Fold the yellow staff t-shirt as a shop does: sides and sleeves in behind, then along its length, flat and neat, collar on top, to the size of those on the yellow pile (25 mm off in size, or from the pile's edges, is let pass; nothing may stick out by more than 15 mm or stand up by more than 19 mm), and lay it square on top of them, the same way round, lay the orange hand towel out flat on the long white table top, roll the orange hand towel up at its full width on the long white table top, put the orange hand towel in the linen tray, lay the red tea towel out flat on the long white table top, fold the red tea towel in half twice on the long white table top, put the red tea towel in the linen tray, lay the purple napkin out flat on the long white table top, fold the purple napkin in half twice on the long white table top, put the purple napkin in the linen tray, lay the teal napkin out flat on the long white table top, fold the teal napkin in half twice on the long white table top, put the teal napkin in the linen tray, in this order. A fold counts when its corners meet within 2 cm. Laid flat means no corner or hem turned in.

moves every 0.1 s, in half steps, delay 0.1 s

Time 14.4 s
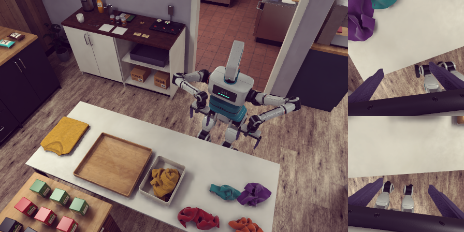C550 R550864536500600500417500556128e510812597 L632875493500600500417500556128e702800521

hold
R484490506498508504500
R458474517494518510500
R440462523492524514500
R436460527494526514500e489470544
R436460527494526514500e495456550
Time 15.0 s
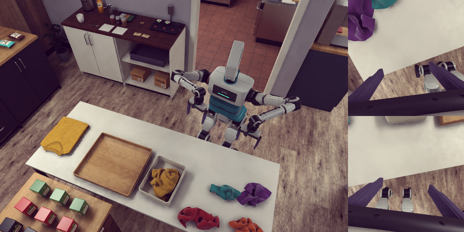C550 R539857540490599496428496569128e507808605 L632875493500600500417500556128e702800521

R438458527492526516500e497460548
R438458525492526516500e501464546
R436460525494526514500e505462546
R436458525494526514500e505468542
R438458527492526516500e509468540
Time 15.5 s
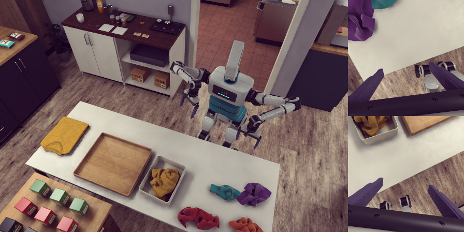C550 R522846547475597494448492585128e507797618 L632875493500600500417500556128e702800521

R438460527492528516500e513468540
R438458527494528516500e517466538
R438458527494526516500e517470536
R438458527492526516500e510480530
R438458529492526516500e504488526
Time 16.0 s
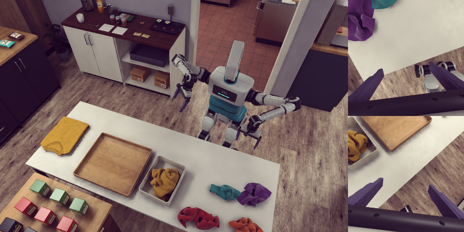C550 R504834555460591496473493596128e510790628 L633875493500600500417500556128e702800521

R438460529494526516500e504490520
R438460529494526516500
R438458527492526516500
R438458529492526516500
R438458529492526516500
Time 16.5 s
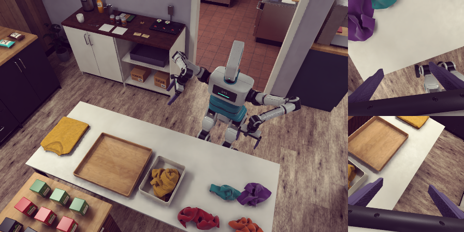C550 R487823563447585501498497600128e511788633 L632875493500600500417500556128e702800521

R454470521494520512500
R480488508
hold
R500500500
R500500500
B500500502
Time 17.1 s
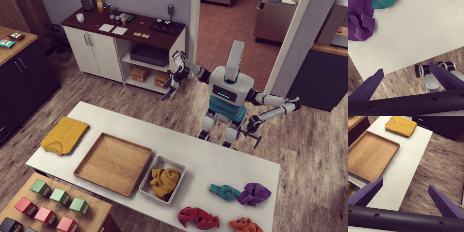C550 R481819566443582504507500600128e511788634 L632875493500600500417500556128e702800521

B500500509
B500500518
B500500527
R502500498 L502500500 B500500535
B500500543
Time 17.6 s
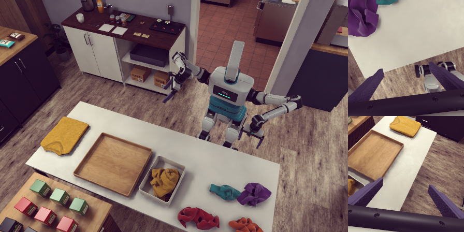C550 R485819557442582500501500600128e510788625 L640875494500600500414500551128e709800528

R502500498 L502500500 B500500550
B500500556
B500500562
B500500568
L502500500 B500500573
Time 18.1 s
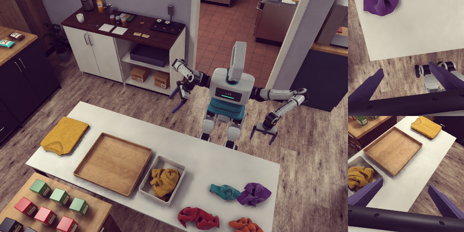C550 R501819529444582488480500598128e512788600 L667875500500600500405500532128e728800550

R502500498 B500500576
B500500578
B500500580
L500500502 B500500581
B500500581
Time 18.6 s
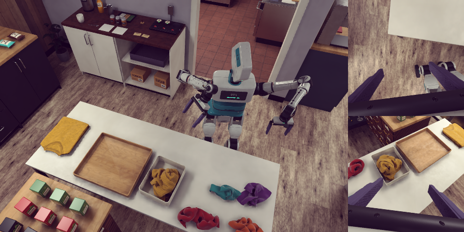C550 R533819497449582472452500587128e523787568 L700875519500600500400500502128e744801585

B500500579
B500500576
B500500573
B500500570
B500500565
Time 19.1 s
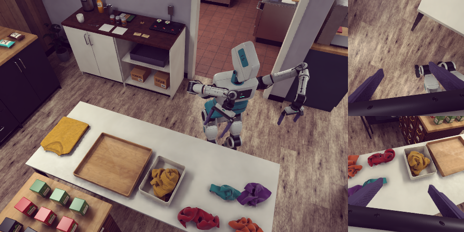C550 R573819477460582459428500570128e542787541 L726875546500600500404500473128e748801621

R498500500 L500500498 B500500558
B500500551
B500500545
L498500500 B500500537
R498500500 B500500529
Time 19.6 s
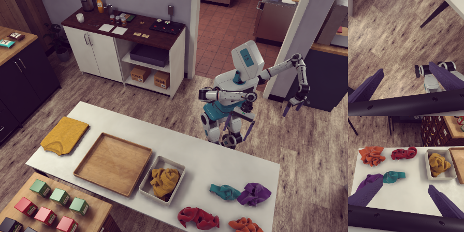C550 R602819470469582451416500554128e558788528 L738875569500600500411500454128e745801645

B500500520
R498500500 B500500511
R498500500 L500500498 B503500504
B513500500
R500500498 B528500499
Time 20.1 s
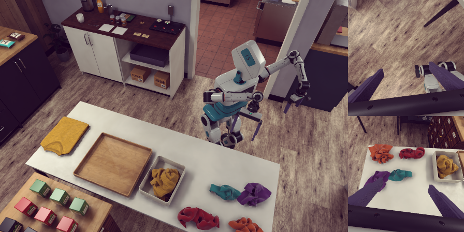C550 R610819469472582450413500549128e562788523 L741875574501600500414500449128e745800648

B542500500
B550500500
B550500500
B544500500
L498498502 B531500500
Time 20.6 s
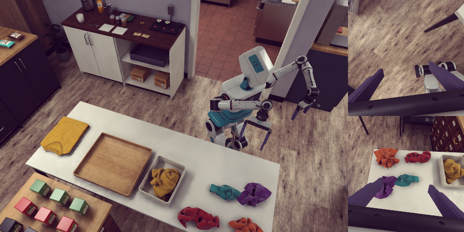C550 R622819447472582450413500549128e574788502 L753875553500600500414500449128e758800626

B514500500
B502500496
B500500488
B503500477
R500504494 L500502494 B506500467
